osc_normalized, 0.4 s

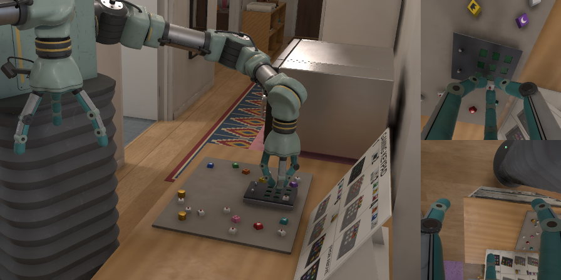R 354 -144 319, 0 0 -100, 0 100 0, 142, tips 0 -82 147, 71 41 147, -71 41 147. L 494 401 69, 0 0 -100, 36 93 0, 15, tips 0 15 146, 13 -8 147, -13 -8 147. Base. Camera 1136 -648 690, -59 71 -38, 76 65 4

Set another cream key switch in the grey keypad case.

[-0.002, 0.003, 0.001, 0.000, 0.000, 0.000, -1.00, 0.000, 0.000, 0.000, 0.000, 0.000, 0.000, 0.000, 0.000, 0.000, 0.002, -0.004, -0.063, -0.001, 0.004, 0.001, 0.99, 0.000, 0.000, 0.000, 0.000, 0.000, 0.000, 0.000, 0.000, 0.000, 0.000, 0.000, 0.000]
